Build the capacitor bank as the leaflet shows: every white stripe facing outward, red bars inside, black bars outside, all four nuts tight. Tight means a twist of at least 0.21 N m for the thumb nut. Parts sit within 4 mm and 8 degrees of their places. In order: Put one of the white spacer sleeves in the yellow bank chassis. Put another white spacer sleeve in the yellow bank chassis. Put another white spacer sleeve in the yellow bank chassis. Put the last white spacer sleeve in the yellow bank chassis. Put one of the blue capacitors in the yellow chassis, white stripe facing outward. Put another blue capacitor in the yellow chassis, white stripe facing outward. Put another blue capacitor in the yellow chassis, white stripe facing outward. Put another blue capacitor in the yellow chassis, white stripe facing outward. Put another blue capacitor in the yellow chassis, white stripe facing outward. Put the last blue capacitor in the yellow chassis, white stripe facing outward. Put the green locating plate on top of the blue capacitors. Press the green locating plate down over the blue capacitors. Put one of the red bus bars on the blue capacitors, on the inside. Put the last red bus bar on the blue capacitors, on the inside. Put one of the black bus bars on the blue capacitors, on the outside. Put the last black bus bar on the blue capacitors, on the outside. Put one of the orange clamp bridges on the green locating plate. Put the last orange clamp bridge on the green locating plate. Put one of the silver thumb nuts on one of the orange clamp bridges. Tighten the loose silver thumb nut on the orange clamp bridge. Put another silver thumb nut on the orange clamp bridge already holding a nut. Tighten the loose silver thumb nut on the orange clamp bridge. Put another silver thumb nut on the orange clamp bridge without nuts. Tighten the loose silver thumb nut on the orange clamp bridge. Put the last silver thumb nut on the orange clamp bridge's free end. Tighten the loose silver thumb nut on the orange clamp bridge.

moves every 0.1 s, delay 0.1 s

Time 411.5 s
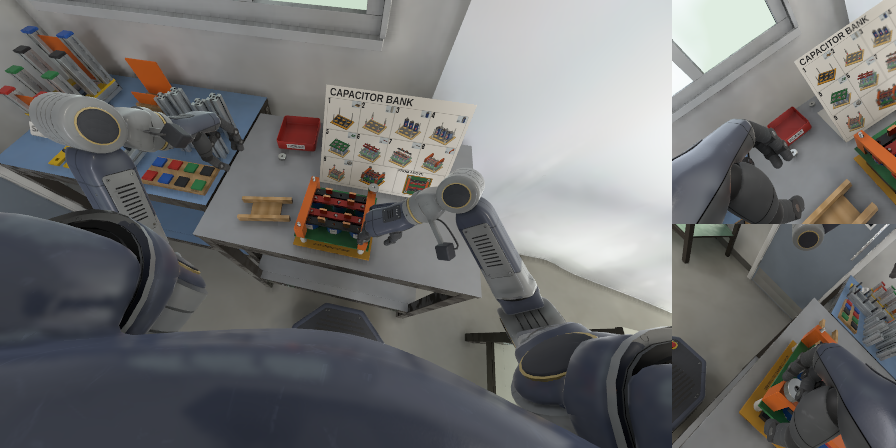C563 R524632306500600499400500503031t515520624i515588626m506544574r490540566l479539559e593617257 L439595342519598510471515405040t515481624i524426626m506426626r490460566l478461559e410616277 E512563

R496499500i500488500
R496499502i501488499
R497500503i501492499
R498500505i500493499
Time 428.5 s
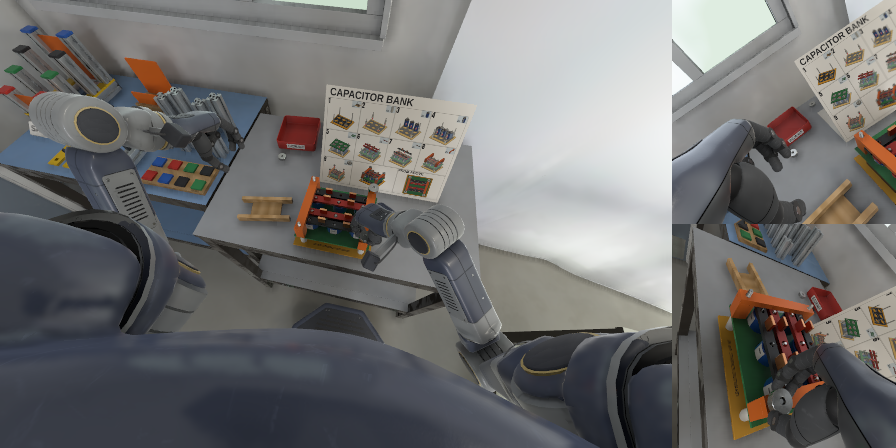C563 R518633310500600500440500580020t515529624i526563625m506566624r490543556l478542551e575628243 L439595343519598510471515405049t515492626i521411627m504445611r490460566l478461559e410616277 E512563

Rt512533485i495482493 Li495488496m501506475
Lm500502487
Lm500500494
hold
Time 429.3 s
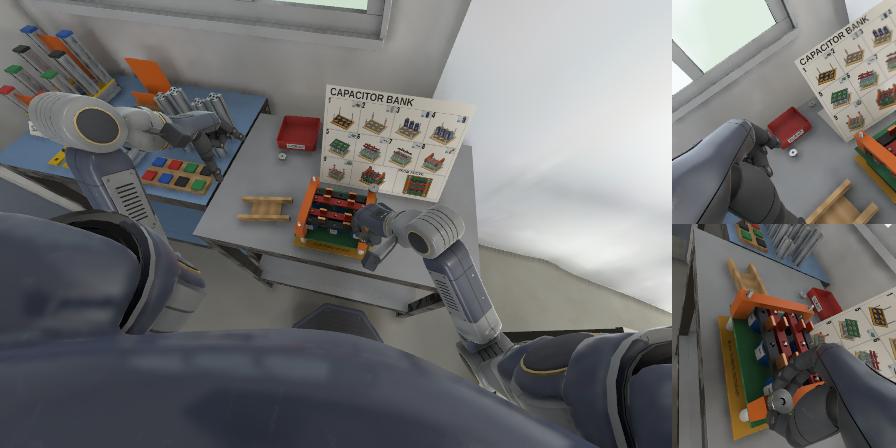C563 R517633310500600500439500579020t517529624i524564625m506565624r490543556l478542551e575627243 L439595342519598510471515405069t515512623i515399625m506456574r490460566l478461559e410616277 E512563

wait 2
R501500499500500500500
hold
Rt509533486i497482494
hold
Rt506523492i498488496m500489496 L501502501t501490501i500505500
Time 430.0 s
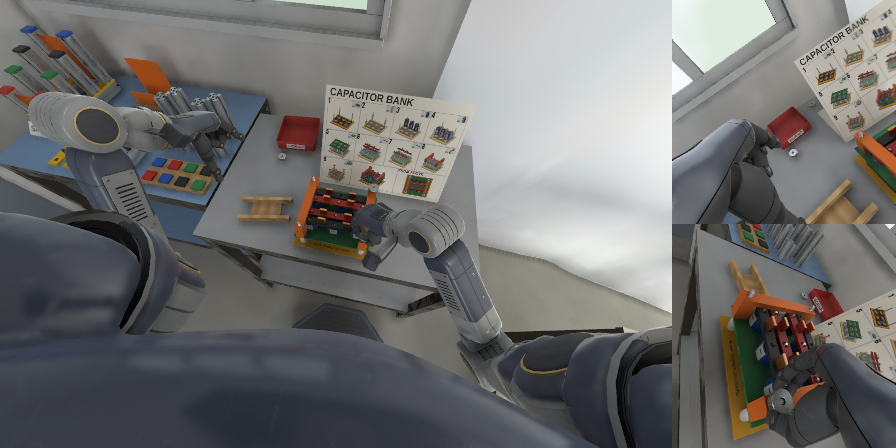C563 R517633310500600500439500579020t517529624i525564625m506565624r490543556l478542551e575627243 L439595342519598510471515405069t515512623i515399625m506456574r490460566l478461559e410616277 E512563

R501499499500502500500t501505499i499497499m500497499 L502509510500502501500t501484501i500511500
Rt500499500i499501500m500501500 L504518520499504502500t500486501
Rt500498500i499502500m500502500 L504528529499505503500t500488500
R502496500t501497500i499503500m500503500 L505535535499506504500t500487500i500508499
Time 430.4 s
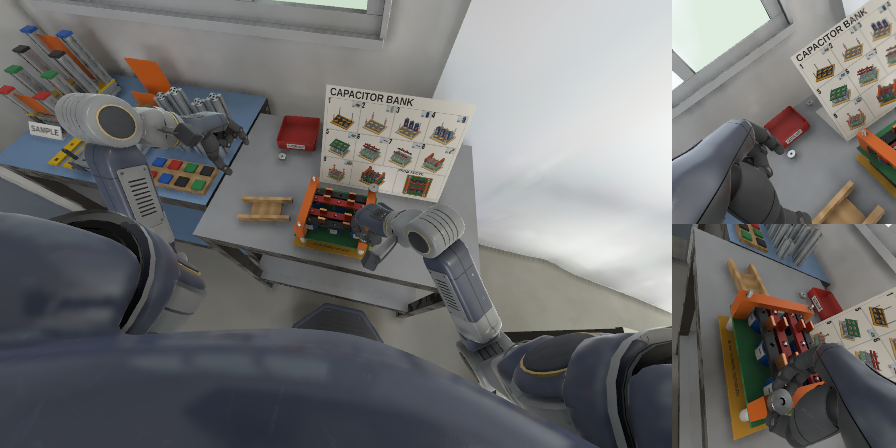C563 R518633310500600499440501580026t516527624i524567625m506568625r490543556l478542551e575627244 L440605353516598507465512407046t515494625i515410625m506456574r490460566l478461559e412617278 E512563

R502485500501501500500t501494500i500505500m500505500r500500501l500500501 L506538538499506504500t500488500i500512500
R507475499501503500500t500491500i500509500m500507500r500498503l500499504 L505538540499506504500t500495500i500506500
R523474498500506502500t499494500m500504501r500497504l501497504 L505536541500506504500t500502500
R539477498500510503500i500503500r501497505l500499504 L506535541500507504500t500499500i500504500e498491518
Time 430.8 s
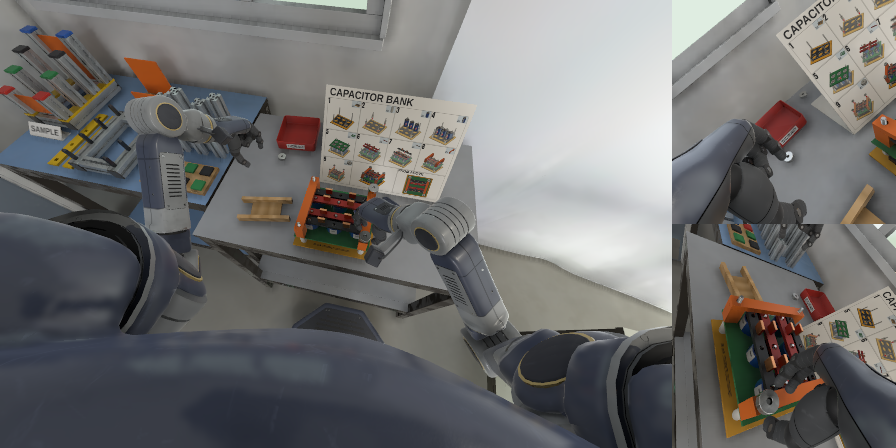C563 R522624310499600500444499583040t516519624i524575626m506574625r490541559l478540554e578625249 L441620368512599503456508410034t515486625i515418625m506456574r490460566l478461559e415617282 E512563

R547479498501513503500t499500500r500499506l500500502 L507536540500507504500t500484498i501518498m500500498r500499498l501500499
R549479498501513503500l501500502 L506536539500506504500t500497500i500504500m500501500r500500501l501500500
R550480498501513504500r500501503l501500502 L506537539500506504500m500500501r500500501
R550480498502513503500r500500502 L506537540501507504500l500500501
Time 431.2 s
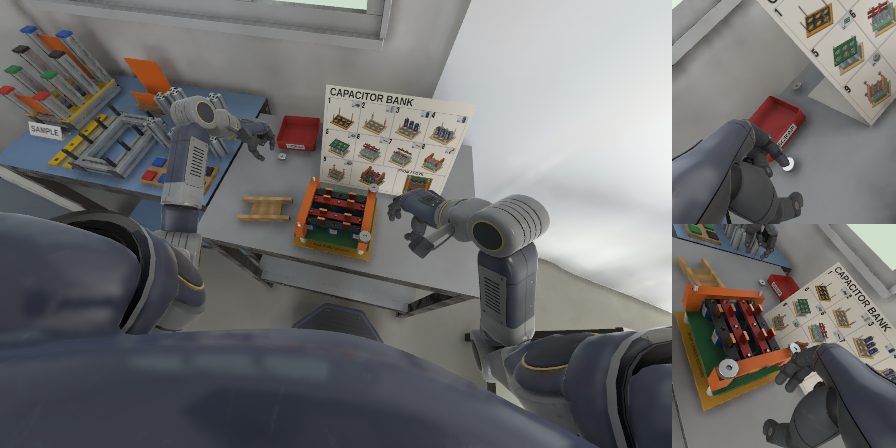C563 R545614311493600503464495593040t516519624i524574626m506574626r490540565l479540557e580625244 L444639388506600500446503416027t515482624i515424625m506456574r490460566l479461559e415612293 E512563

R549480497502513503500m500501500l500500502e517494494 L506537540501507504500
R549481497501513503500r500500501 L505534538501506504500
R550482497501513503500 L504527531501505503500
R550481497502513503500l500500501 L504518523501503502500
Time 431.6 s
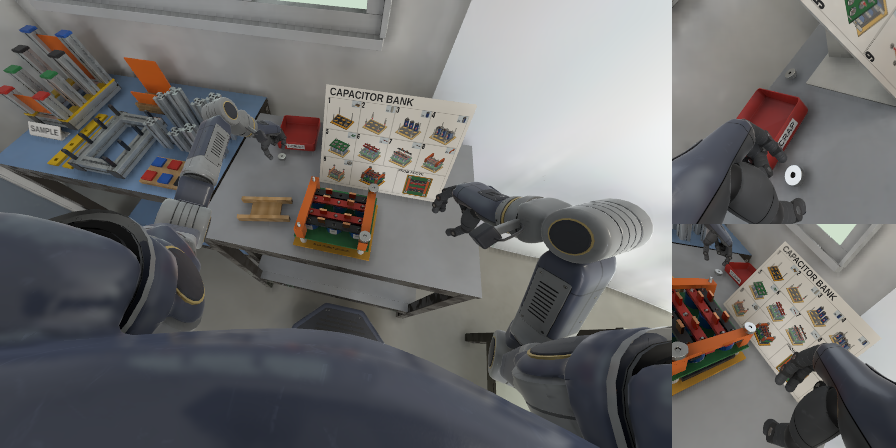C564 R567606310489599507483491598040t516519624i524574626m506575626r490540566l478539559e587622241 L445652403501600499438499421029t515484625i515423625m506456575r490460566l479461560e420604306 E512563

R550481497502513503500 L502508511
R549481498503513502500e521487495
R547481498503512502500e525483489 L499499499501500500500
R544482498502511502500e524483488
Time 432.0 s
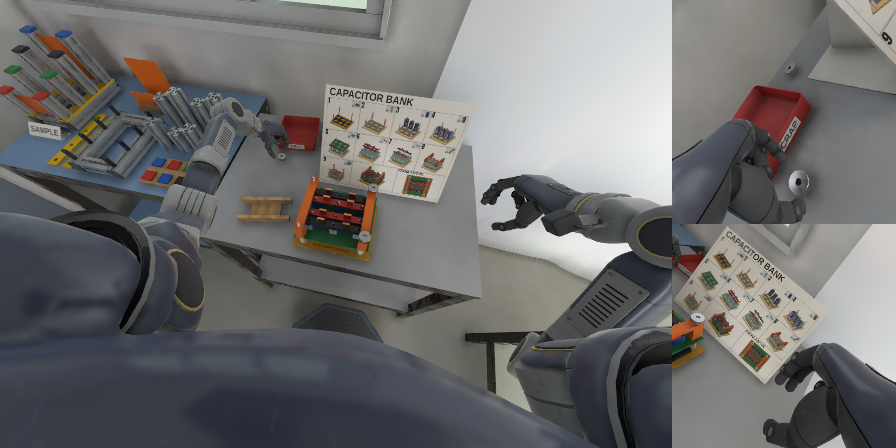C563 R588597310487598514502487599040t516519624i524574626m506575626r490540566l478539559e596617238 L445654405500600499438500422029t515484625i515423625m506456575r490460566l479461560e422602309 E512563

R535486498502509502500e516487493
R523491499502507501500
R511496500
hold
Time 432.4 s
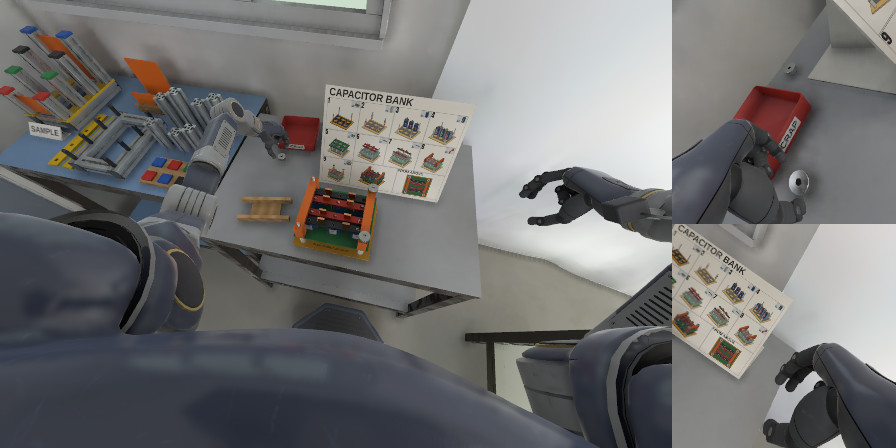C563 R596594310487598516510485598040t516519624i524574626m506575626r490540566l478539559e600614236 L446654405500600500438500422029t515484625i515423625m506456575r490460566l479461560e422602309 E512563

R499499499
hold
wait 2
R499500499 L500499499
hold
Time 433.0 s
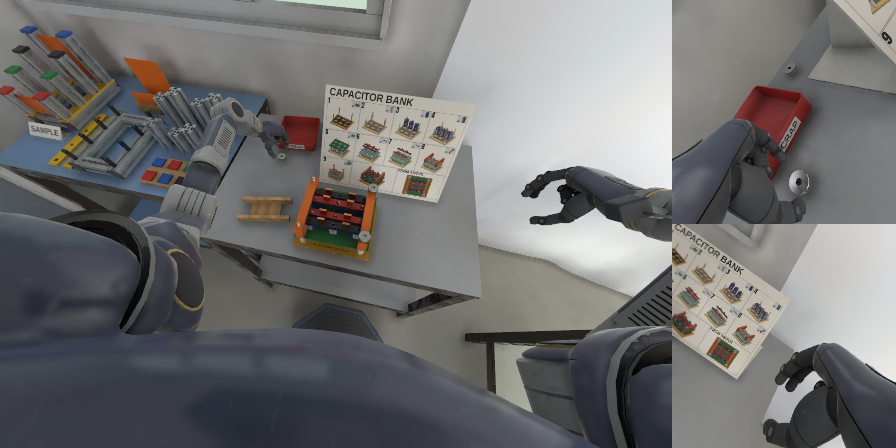C563 R596594310487598516510485598040t516519624i524574626m506575626r490540566l478539559e601614236 L446654405500600500438500422029t515484625i515423625m506456575r490460566l479461560e422602309 E512563

R499500499
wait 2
L500507499
L501514498
L501517498
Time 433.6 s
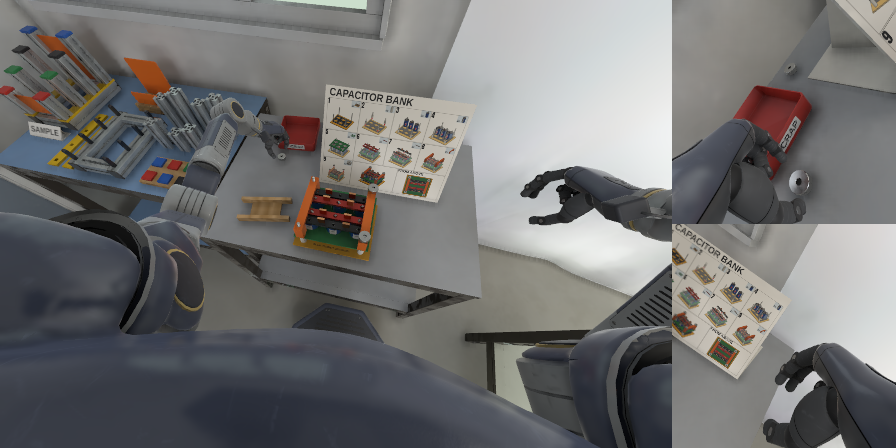C563 R596594310487598516510485598040t516519624i524574626m506575626r490540566l478539559e601614236 L446656405500600500438500422029t515484625i515423625m506456575r490460566l479461560e423603309 E512563

L500514498
L499508498
hold
hold
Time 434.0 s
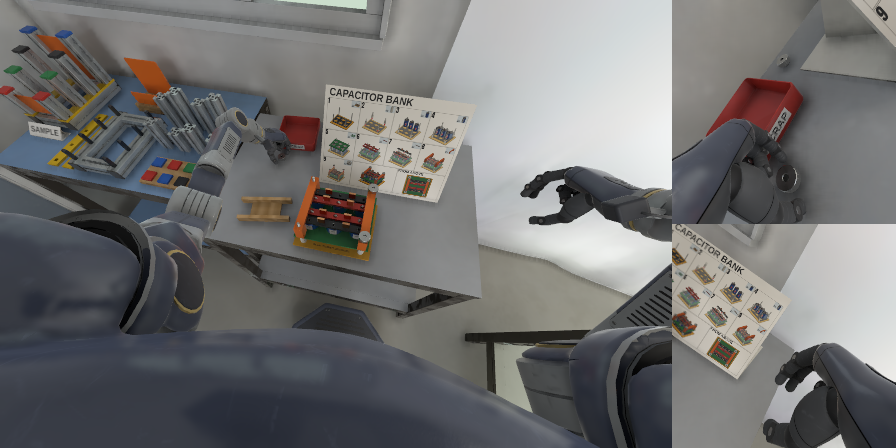C564 R596594310487598516510485598040t516519624i524574626m506575626r490540566l478539559e601614236 L446661404500600500438500422029t515484625i515423625m506456575r490460566l479461560e424603309 E512563

L500499499
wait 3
L499499500
hold
hold
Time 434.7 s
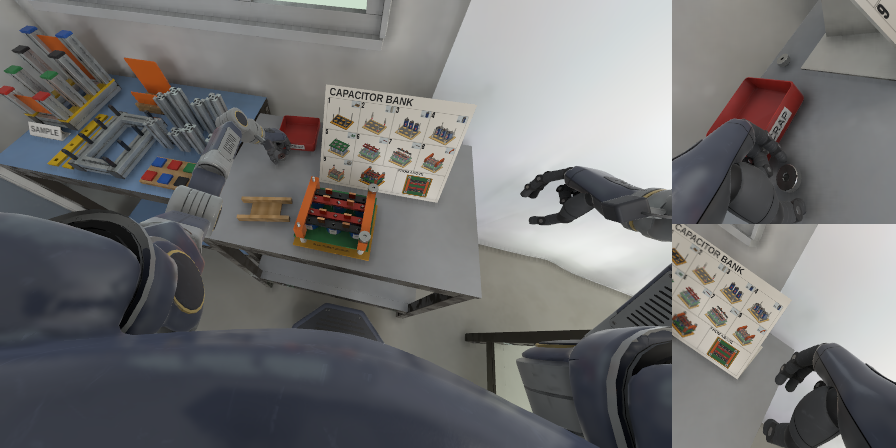C563 R596594310487598516510485598040t516519624i524574626m506575626r490540566l478539559e601614236 L446661405500600500438500422029t515484625i515423625m506456575r490460566l479461560e424603310 E512563

hold
Lt500494500i500505500
hold
Lt500494500
Lt500495500i500504500
Lt500496500i500504500
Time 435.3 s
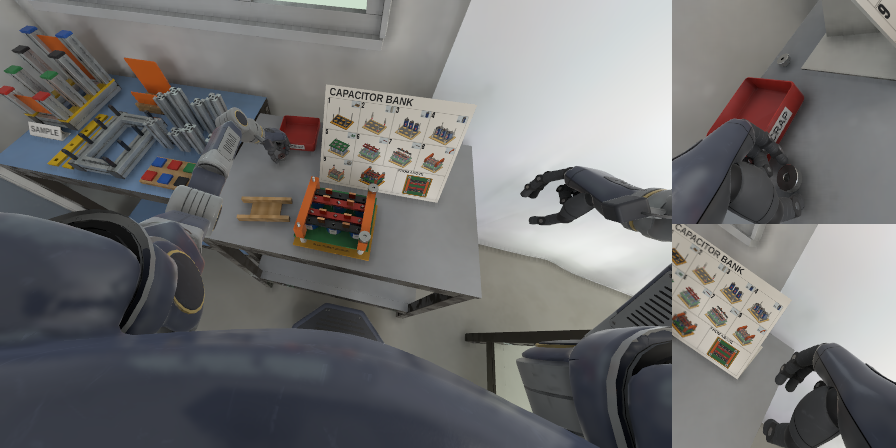C563 R596594310487598516510485598040t516519624i524574626m506575626r490540566l478539559e601614236 L446661405500600500438500422021t515478625i515427625m506456575r490460566l479461560e424603310 E512563

Lt500496500i500504500
Lt499495500i499505500
Lt499495500
Lt500498500i500501500
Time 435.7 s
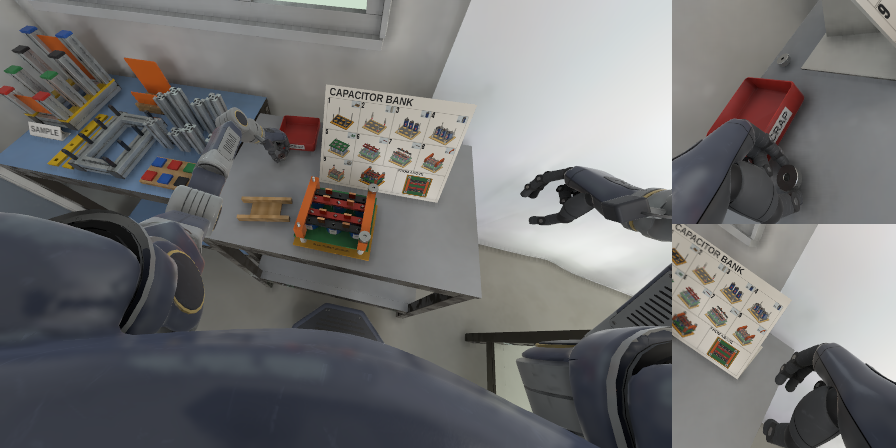C563 R596594310487598516510485598040t516519624i524574626m506575626r490540566l478539559e601614236 L446661405500600500438500422015t515474625i515431626m506456575r490460566l479461560e424603310 E512563

Lt501494498i501506498m500500498r500500499l500500499
Lt501488497i502512497m500500497r500500497l500500497
Lt501486496i502514496m500500497l501500497
Lt501486496m500500497r500500497
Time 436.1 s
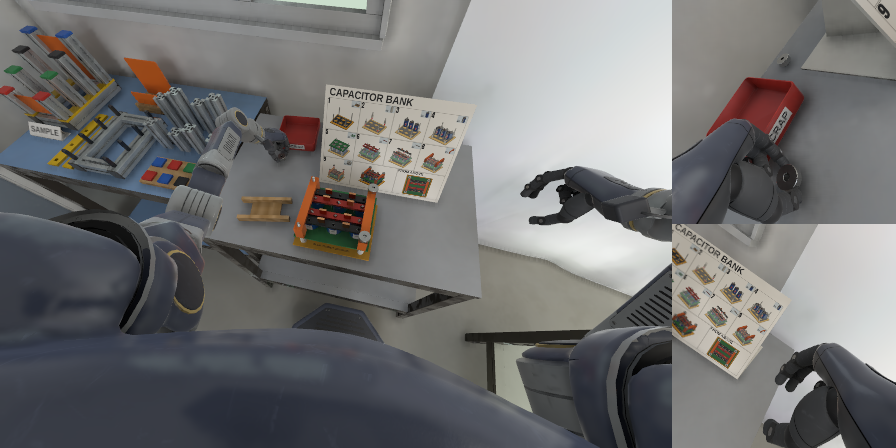C563 R596594310487598516510485598040t516519624i524574626m506575626r490540566l478539559e601614236 L446661405500600500438500422013t515473624i515433625m506456572r490460564l479461558e424603310 E512563

Lt501485496i502514496m500500497r500500497l501499498
Lm500500497r500500497l500500498
Lt501486496m500500497r500500497l500500498
Lm500500497r500500497l500500498
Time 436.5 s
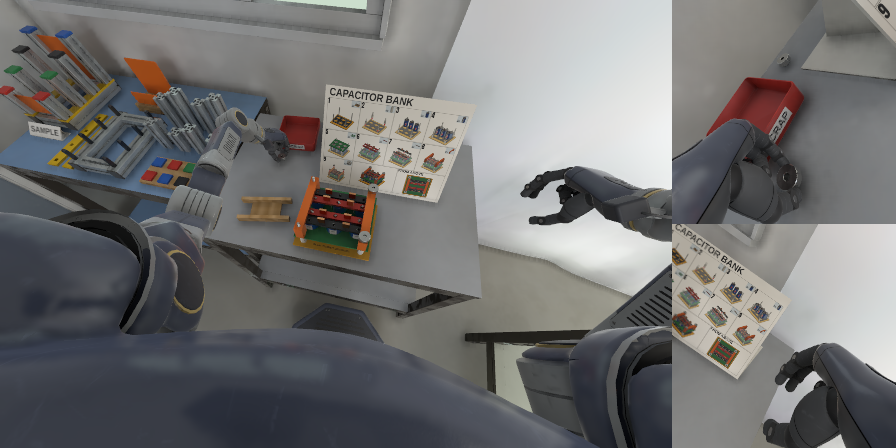C563 R596594310487598516510485598040t516519624i524574626m506575626r490540566l478539559e601614236 L446661405500600500438500422013t515472624i516433625m506456569r490460561l479460555e424603309 E512563

hold
Lm500500497r500499497l500499498
L500493498
L500484498m500500497l500499498
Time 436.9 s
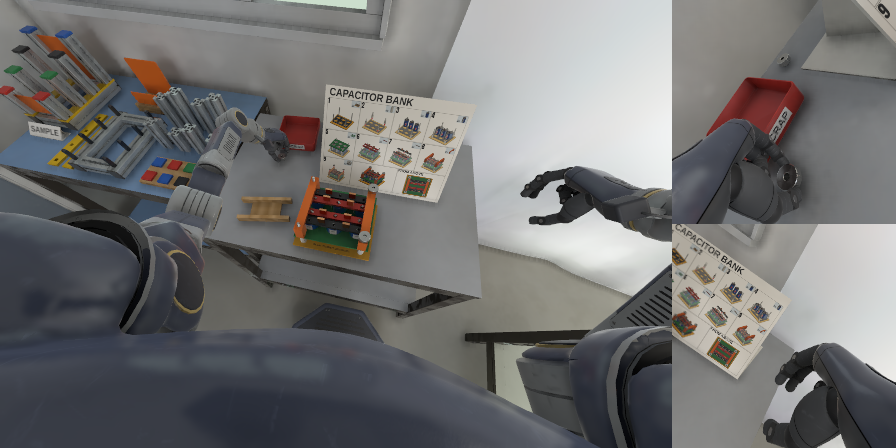C564 R596594310487598516510485598040t516519624i524574626m506575626r490540566l478539559e601614236 L446659404500600500438500422013t516472624i516433625m506456565r490459557l479459552e424603309 E512563

L503476490500504500500
L508473475500509500500m500499498r499499499l500499499e486506486
L512474462500513500500
L513475456500516500500
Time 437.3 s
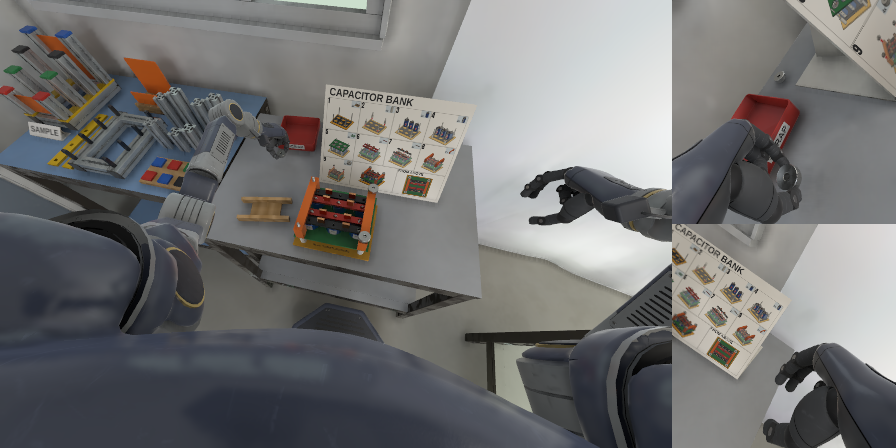C563 R596594310487598516510485598040t516519624i524574626m506575626r490540566l478539559e601614236 L450648393500600501427500432013t516472624i516433625m506455562r490459556l478458551e419606303 E512563

L513475454499517500500r500498499
L514475453499517499500
L514475453499517499500
L514475453499518500500e493505487
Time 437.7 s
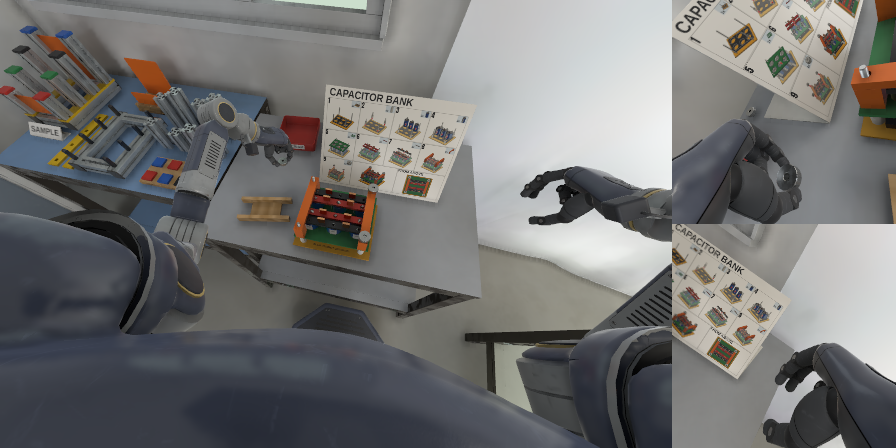C563 R596594310487598516510485598040t516519624i524574626m506575626r490540566l478539559e600614236 L455639376500600501414501449013t516472624i516433625m506455562r490457556l478458551e416612294 E512563

L514477453499518500500e494504488
L515481452499518500500e497505488
L516485451498518500500
L515487452498519500500
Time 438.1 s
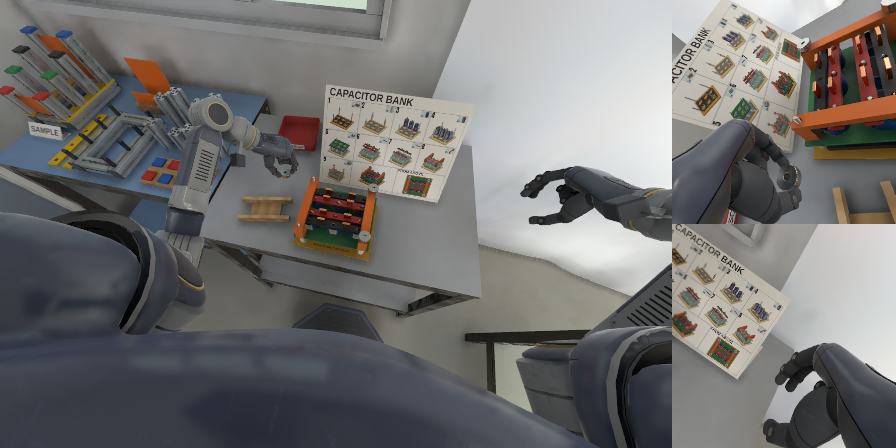C563 R596594311487598516510485598040t516519624i524574626m506575626r490540566l478539559e601614236 L462631356499600500404500473013t516472624i516433625m506455562r490457556l478458551e414614288 E512563

L516489451499519499500
L516491449499519499500e502507486
L516492449499519500500e492501488
L515492451499518500500e482493491
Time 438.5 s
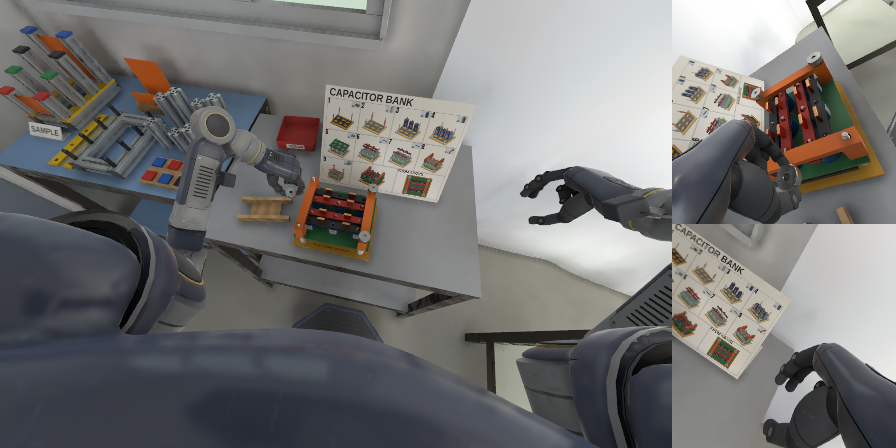C563 R596594311487598516510485598040t516519624i524574626m506575626r490540566l478539559e600614236 L470626332499600500400499505013t516472624i516433625m506455562r490457556l478458551e414617282 E512563

L512493457499516500500e479489494
R499499499 L509494466499513499500e482489497
L506496478499508499500e487491500
L503498489e491492502
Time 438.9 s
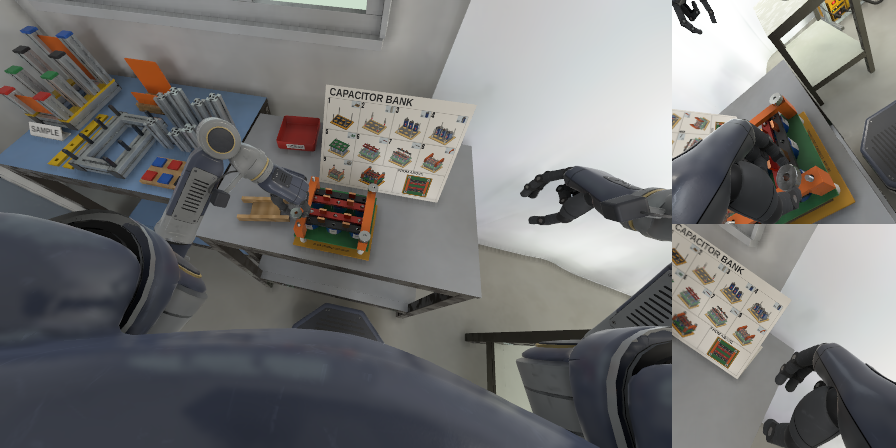C563 R596594311487598516510485598040t516519624i524574626m506575626r490540566l478539559e601614236 L473624321500600500402500520013t516472624i516433625m506455562r490457556l478458551e407613280 E512563

L501499496499501500500e494494502
hold
hold
hold
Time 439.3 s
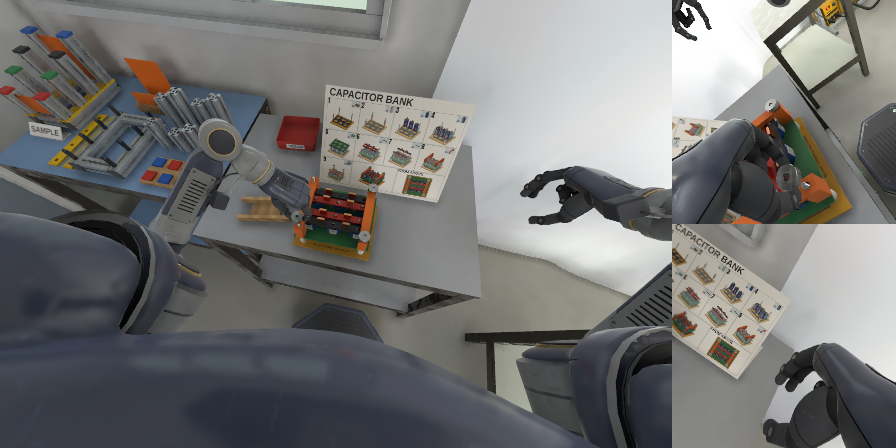C563 R596594311487598516510485598040t516519624i524574626m506575626r490540566l478539559e601614236 L473624320500600499402500521013t516472624i516433625m506455562r490457556l478458551e405611280 E512563

L500501499
L499503499
L499504500
L499505500
L499505499501500499500
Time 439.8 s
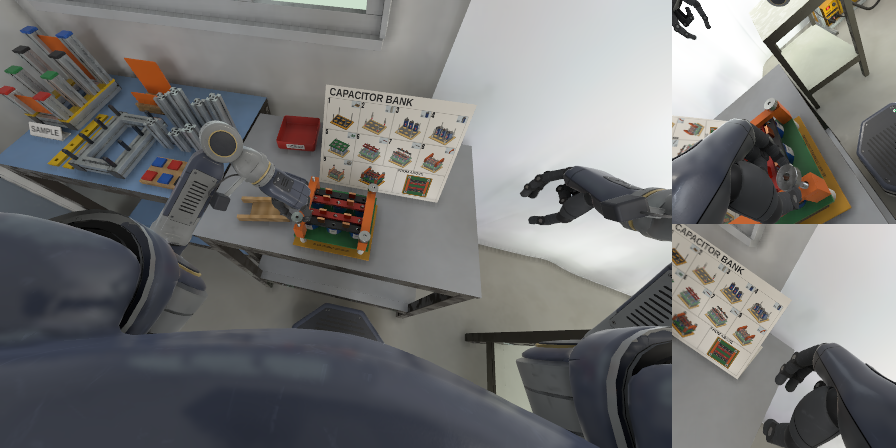C563 R596594311487598516510485598040t516519624i524574626m506575626r490540566l478539559e601614236 L473626320500600499402500521013t516472624i516433625m506455562r490457556l478458551e406612279 E512563

L499505499
L499505499
L499505499
L499504499
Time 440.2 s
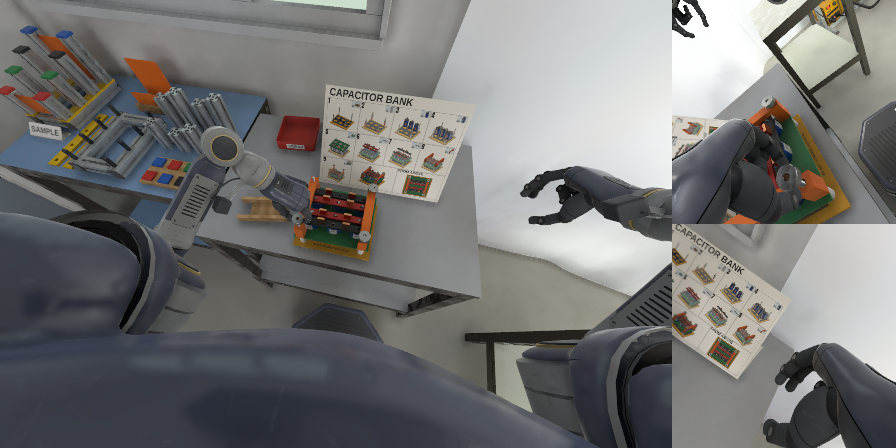C563 R596594311487598516510485598040t516519624i524574626m506575626r490540566l478539559e601614236 L473628320501600500402501521013t516472624i516433625m506455562r490457556l478458551e406614277 E512563

L499504499
L499504499
L500504499
L500504499
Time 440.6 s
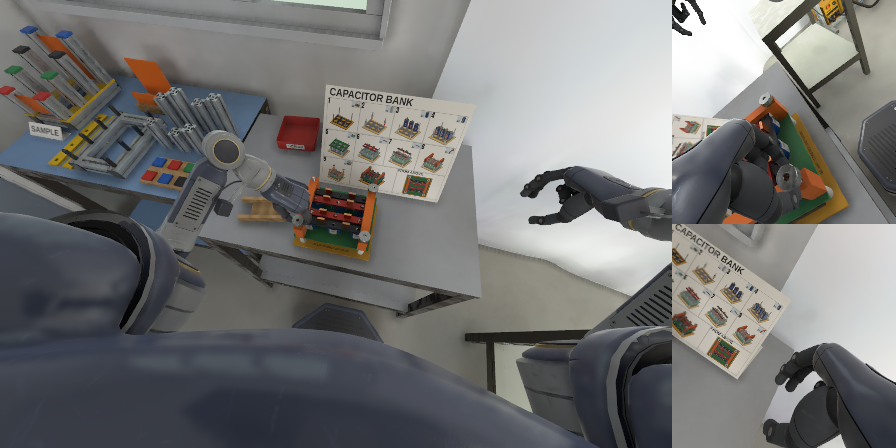C563 R596594311487598516510485598040t516519624i524574626m506575626r490540566l478539559e601614236 L473630320501600500402501521013t516472624i516433625m506455562r490457556l478458551e407614275 E512563

L500504499
L500504499
L500503499
hold
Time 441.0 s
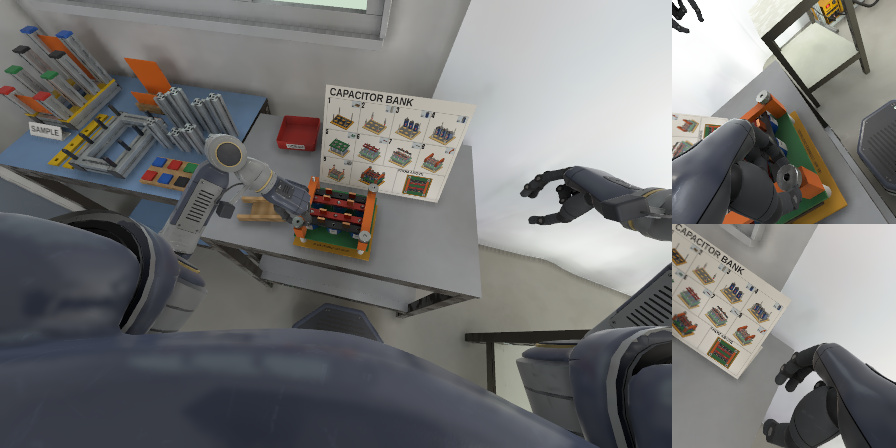C563 R596594311487598516510485598040t516519624i524574626m506575626r490540566l478539559e601614236 L473632320501600500402501521013t516472624i516433625m506455562r490457556l478458551e407615275 E512563

L500500499
hold
hold
L500500499
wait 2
Li501513497
Lt500493499i500506499
Lt500501500i501500500
Lt500502500i501498500
Lt500503500i500497500
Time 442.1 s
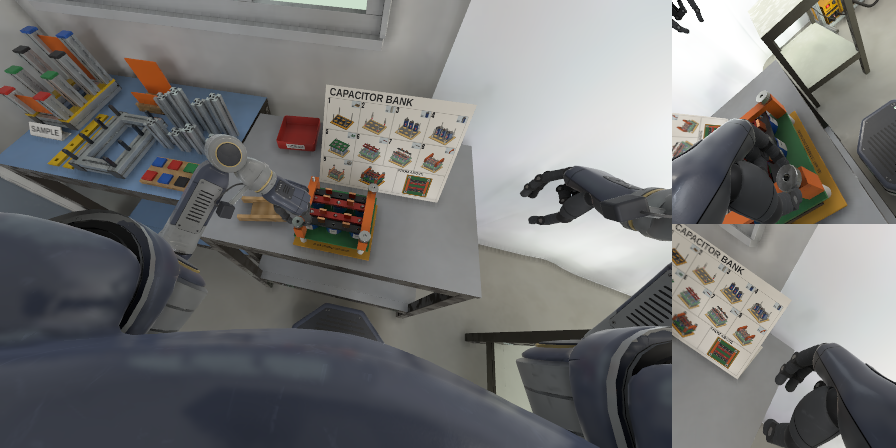C563 R596594311487598516510485598040t516519624i524574626m506575626r490540566l478539559e601614236 L473632320501600500402501521015t516474625i516432625m506455562r490457556l478458551e407615275 E512563

Lt500503500i500496500
Lt500505500i500496500m500501503r500502502l500501502
Li500497500m500502507r500501504l501502503
Lm500501508r500502507l501502505
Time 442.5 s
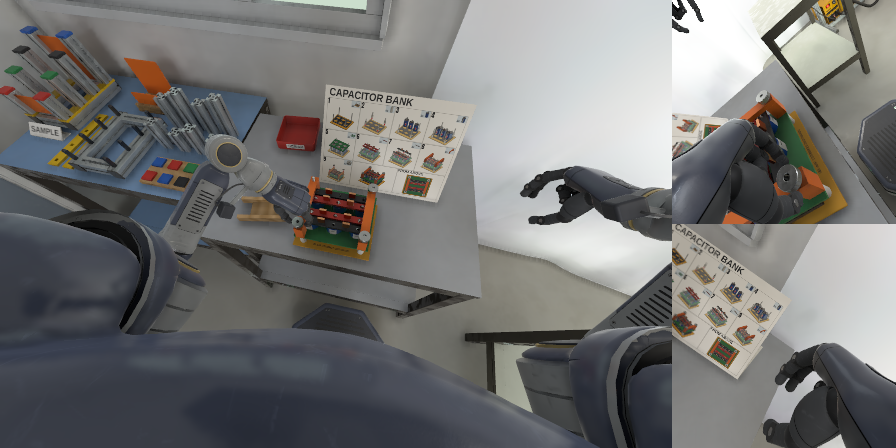C563 R596594311487598516510485598040t516519624i524574626m506575626r490540566l478539559e601614236 L473632320501600500402501521021t516478625i516428625m506456564r490458557l478459552e407615274 E512563

Li499499500m500501507r500501506l500501503
Lm500500505r500500504
L499499499r500500502l500500502
L497497499r500500502
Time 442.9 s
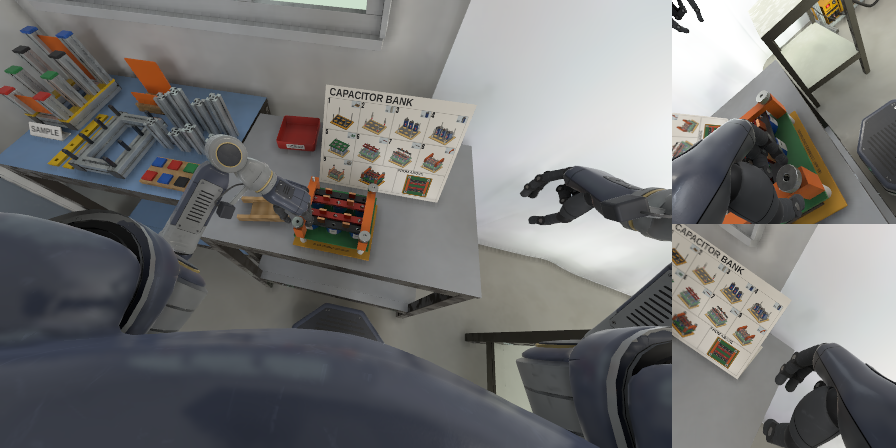C563 R596594311487598516510485598040t516519624i524574626m506575626r490540566l478539559e601614236 L473632320501600500402501521023t515480624i515427625m506457573r490459563l478460556e407615275 E512563

L495496499m500500501
L495496498r500500502l500500502
L495497497r500501501
L495499497e495497498
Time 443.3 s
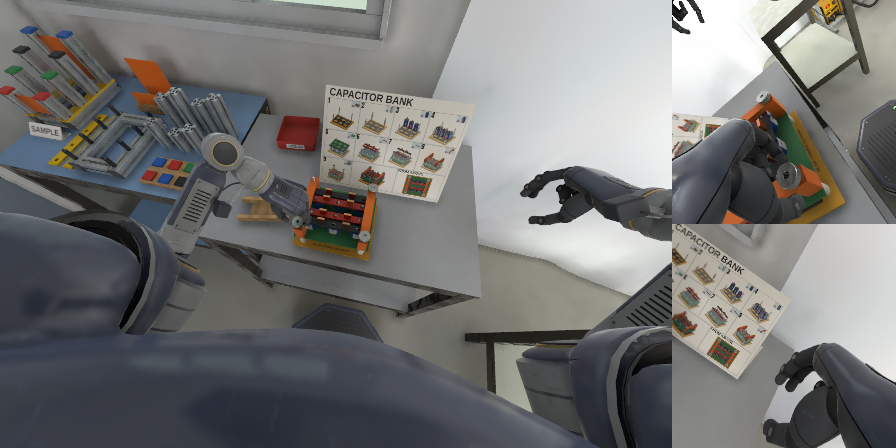C563 R596594311487598516510485598040t516519624i524574626m506575626r490540566l478539559e601614236 L471630319501600500402501521024t515480624i515426625m506457574r490459566l478461559e407615274 E512563

L494500497500500501500l501500501e494496498
L494500497e495497497
L494500496e496498496
L493500496i501505500e495497495
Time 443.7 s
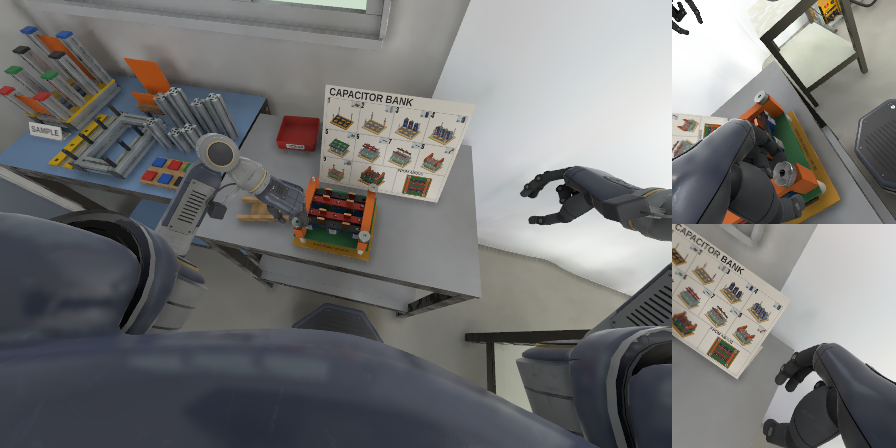C563 R596594311487598516510485598040t516519624i524574626m506575626r490540566l478539559e600614236 L469630319500600500402500521025t515480624i514422625m506457574r490460566l479461559e404613272 E512563

L493500496i501507500e494497495
L493500496e494497495
L492500497i501509499e496498496
L492500499i501509499e497499496
